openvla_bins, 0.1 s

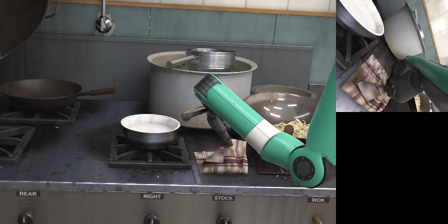R 194 89 1601, 44 82 37, -6 -38 92, 0, tips 21 48 154, 25 67 155, 9 54 88. Camera 1442, 6 -96 -29

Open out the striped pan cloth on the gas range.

128 128 128 128 128 128 0 128 128 128 128 128 128 128 128 128
